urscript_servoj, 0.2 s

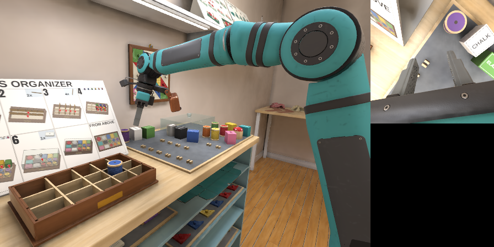R joints 28 14 83 12 75 121, 763 -327 962, 21 12 -97, 48 -88 -1, 48. Camera 365 355 1136, 27 -94 -22, -96 -28 4
servoj([0.4953, 0.2500, 1.4440, 0.2164, 1.3166, 2.1097])
rq_move(145)

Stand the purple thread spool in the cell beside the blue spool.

servoj([0.4876, 0.3406, 1.3340, 0.2492, 1.3071, 2.1114])
